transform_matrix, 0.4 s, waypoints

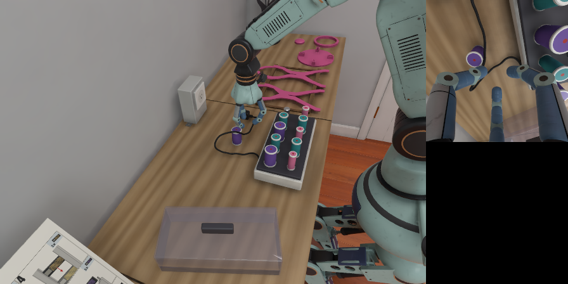R 413 -45 133, -1 1 -100, -67 74 1, 35, tips 0 -26 147, 22 13 146, -23 13 146. Base. Camera 193 627 716, 34 -64 -69, -92 -39 -9
matrix: -0.744 -0.668 -0.010 0.413 -0.668 0.744 0.009 -0.045 0.002 0.014 -1.000 0.133; gripper: 0.035; thumb: 0.000 -0.026 0.147; index: 0.022 0.013 0.146; middle: -0.023 0.013 0.146
base: 0.000 0.000 0.000

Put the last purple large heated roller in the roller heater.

matrix: -0.733 -0.680 0.001 0.470 -0.680 0.733 0.004 -0.078 -0.003 0.002 -1.000 0.098; middle: -0.023 0.012 0.146
